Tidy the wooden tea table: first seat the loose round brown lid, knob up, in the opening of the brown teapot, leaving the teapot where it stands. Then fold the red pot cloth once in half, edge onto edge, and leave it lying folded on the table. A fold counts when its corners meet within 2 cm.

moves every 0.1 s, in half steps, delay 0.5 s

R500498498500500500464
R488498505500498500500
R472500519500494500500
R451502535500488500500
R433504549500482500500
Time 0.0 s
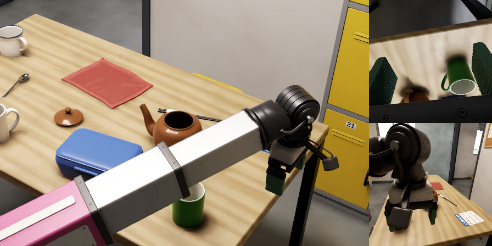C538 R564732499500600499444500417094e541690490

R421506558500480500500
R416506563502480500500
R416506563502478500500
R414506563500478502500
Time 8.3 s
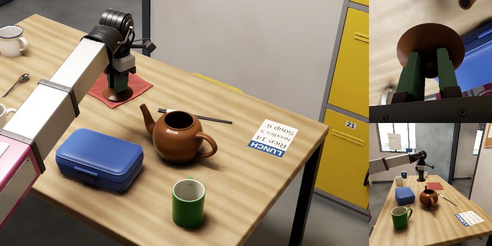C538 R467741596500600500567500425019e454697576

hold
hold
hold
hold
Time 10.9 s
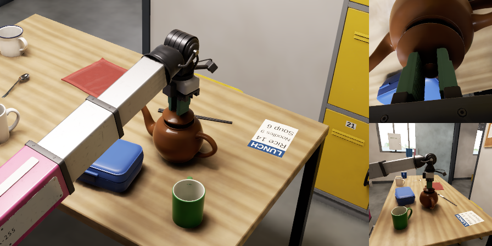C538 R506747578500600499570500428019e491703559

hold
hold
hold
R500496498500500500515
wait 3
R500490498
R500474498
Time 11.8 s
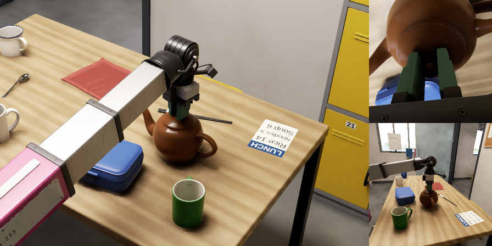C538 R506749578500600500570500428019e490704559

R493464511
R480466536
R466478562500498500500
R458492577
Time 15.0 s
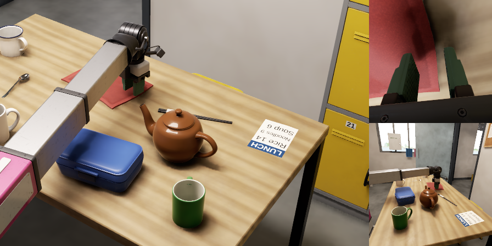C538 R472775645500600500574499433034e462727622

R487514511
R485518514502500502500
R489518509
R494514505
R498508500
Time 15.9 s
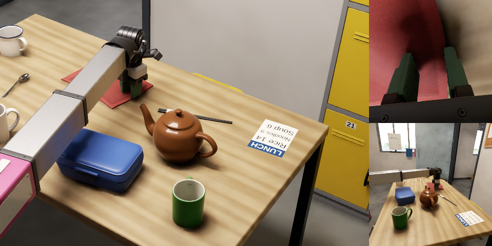C538 R470780648500600500574501433034e460732624

hold
hold
R500504498500500500497
hold
R500502498
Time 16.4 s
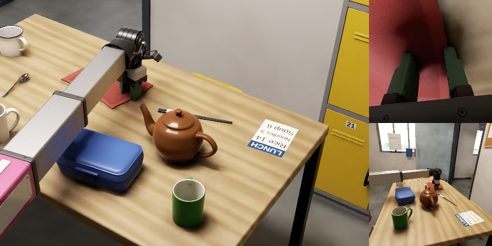C538 R470781648500600501574501433034e460732624

R500502498500500500490
R500502498500500500490
R500504498500500500494
hold
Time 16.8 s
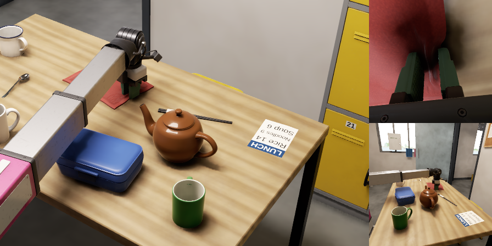C538 R470781648500600501574501433021e460732624

R500502498
hold
R500502498500500500497
hold
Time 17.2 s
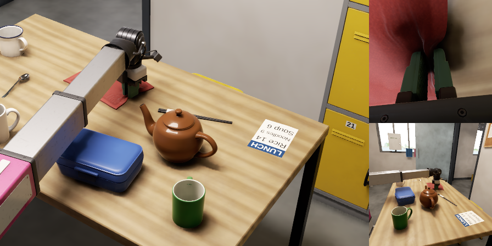C538 R470781648500600501574501433012e460732624

hold
R494480503
R489460507498500500500
R480444516496500496508
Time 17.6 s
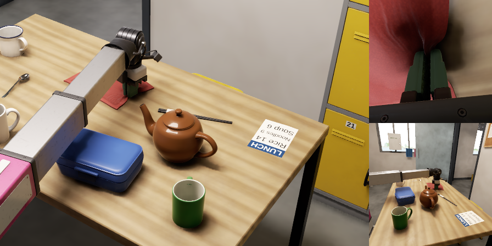C538 R470781648500600501574501433004e460732624

R472438523493500493500
R461438532489500487500
R454444539482500480500
R446456546479500476500
R443472548477500476500
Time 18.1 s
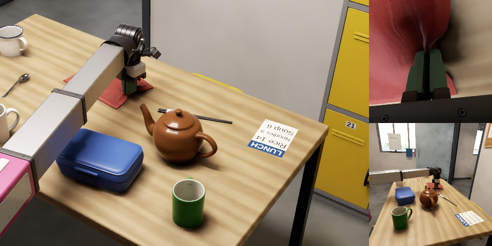C538 R469778649500600500574500433004e459729625

R443494550477500474500
R445510550477500474500
R450522543479500476500
R455526537482500480500
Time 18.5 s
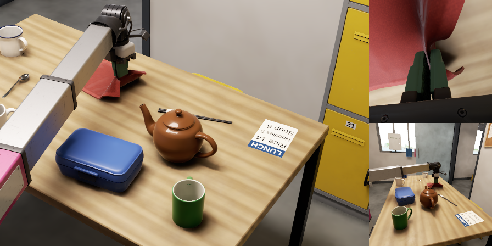C538 R461766656509599491573487433005e448719636

R463528530486500485500
R467530528489500489500
R474526523493500493500
R478522518495500494500
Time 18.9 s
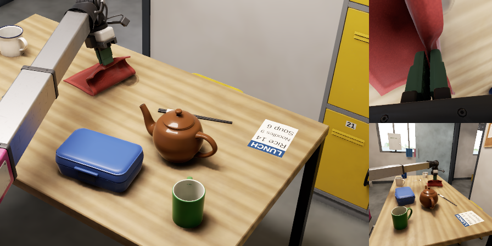C538 R449764667527593475569463437005e429720654

R489512507498500496500
hold
hold
R500494498
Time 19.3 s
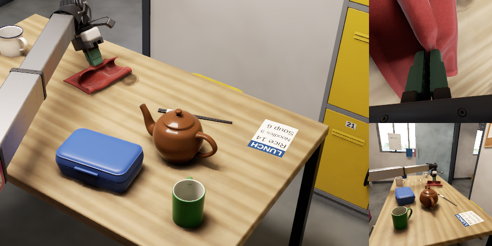C538 R441771674538586465563448442005e417729666

hold
hold
R502496498500500500540
R502496498500500500540
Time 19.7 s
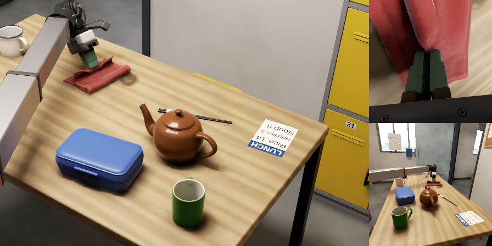C538 R438775677540584463562445444005e413733670

R502496498500500500540
R500494498500500500540
hold
hold
hold
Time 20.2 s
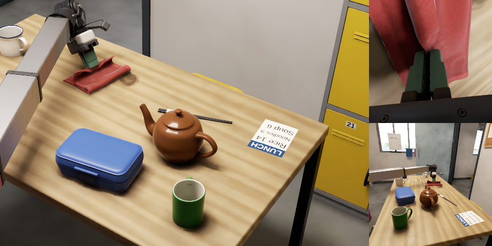C538 R438775677540584463562445444007e413733670

hold
R498492500
R487480509502500504500
R475466515507498507519
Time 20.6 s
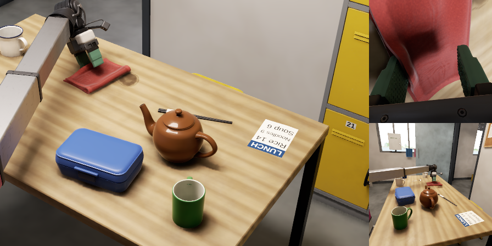C538 R438775677540584463562445444061e413733670

R467456507511498511500
R461452492516500516500
R459448468520500522500
R456446446523500526500
R457444434525500530500
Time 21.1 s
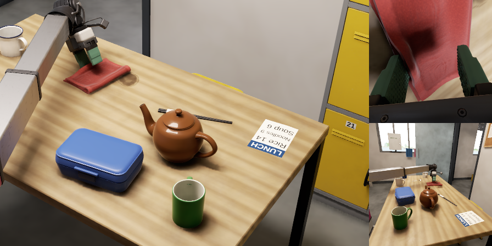C538 R435771679539585465563448443061e412730671

R457444434525500530500
R460448438525500528500
R462452444523500524500
R471462455518500520500
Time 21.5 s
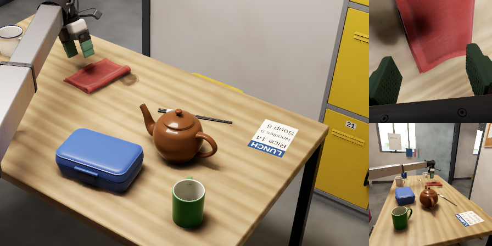C538 R428763675528593475569463438080e410721665

R481472470511500513500
R492484485505500508500
R497492494
hold
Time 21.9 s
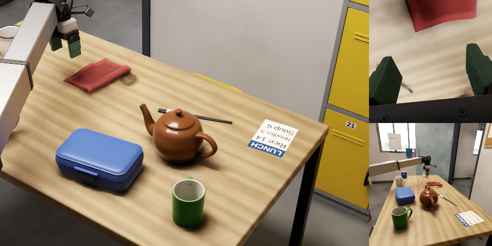C538 R417751661506600495574492434080e410706639

hold
hold
hold
hold
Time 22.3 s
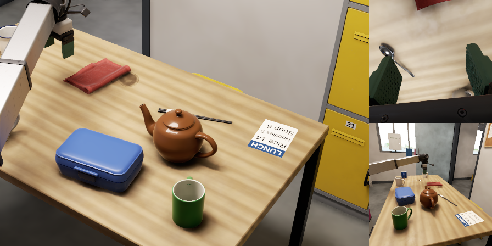C538 R415748657500600500575500433080e410703632

hold
hold
hold
hold
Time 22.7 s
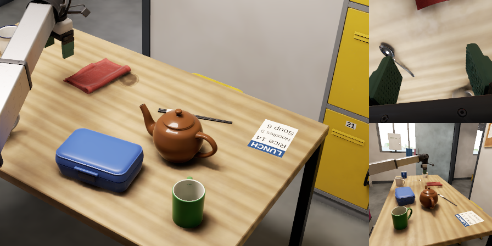C538 R415748657500600500575500433080e410703632

hold
hold
hold
hold
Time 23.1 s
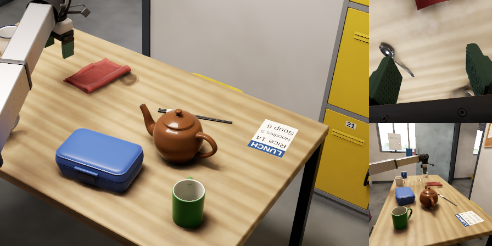C538 R415748657500600500575500433080e410703632

done
